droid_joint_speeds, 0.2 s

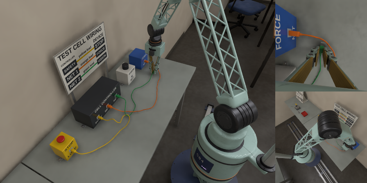R joints 94 36 113 0 31 57, -13 -694 33, 0 0 -100, -49 87 0, 15. Torso joints 5. Base. Camera 704 252 977, -37 -61 -70, -85 53 -2

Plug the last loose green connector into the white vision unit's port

[-0.01, -0.11, -0.02, 0.00, 0.14, -0.35, 1.00, 0.000, 0.000, 0.000, 0.00]
